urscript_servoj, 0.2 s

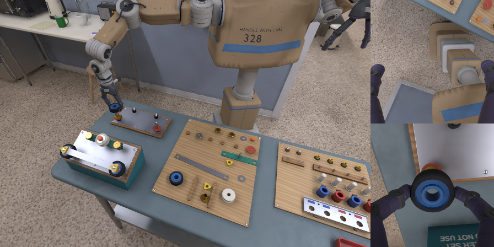R joints 78 101 -111 69 -59 14 6, 103 -716 988, 0 0 -100, 57 82 0, 51, tips 0 -34 146, 0 34 146. L joints 147 28 -102 115 -83 52 -95, 282 200 1341, 0 0 -100, 0 -100 0, 126, tips 0 75 146, 0 -74 147. Torso joints 675. Base. Camera 915 -449 1653, -70 8 -71, 11 99 0
servoj([1.3595, 1.7686, -1.9454, 1.1970, -1.0337, 0.2412, 0.0979]) # right
rq_move(151) # right
set_thumb([0.000, -0.034, 0.146]) # right
set_index([0.000, 0.034, 0.146]) # right
servoj([2.5657, 0.4885, -1.7767, 2.0156, -1.4512, 0.9036, -1.6503]) # left
rq_move(0) # left
set_thumb([0.000, 0.075, 0.146]) # left
set_index([0.000, -0.074, 0.147]) # left
set_torso([0.675])
set_base([0.000, 0.000, 0.0000])

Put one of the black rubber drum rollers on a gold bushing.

servoj([1.3569, 1.7647, -1.9562, 1.1924, -1.0190, 0.2444, 0.1007]) # right
rq_move(181) # right
set_thumb([0.000, -0.020, 0.143]) # right
set_index([0.000, 0.013, 0.141]) # right
set_base([0.000, 0.000, 0.0001])
